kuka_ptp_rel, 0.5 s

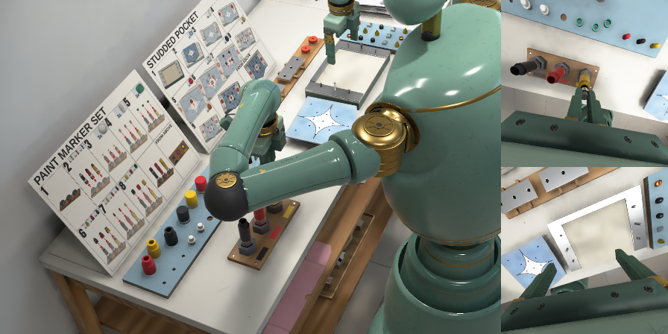R joints 103 54 -90 115 126 -110 96, 466 -242 143, 0 0 -100, 0 -100 0, 110. L joints 106 63 -92 136 127 -109 117, 375 243 148, 0 0 -100, 17 -98 0, 11. Torso joints 249. Base. Camera -441 1212 1379, 48 -54 -69, -81 -58 -11

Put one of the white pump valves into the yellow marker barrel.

L: PTP_REL {A1 -1.12, A2 -0.11, A3 -0.22, A4 -0.25, A5 -1.56, A6 0.70, A7 -0.48}
L: GRIP(0.3)
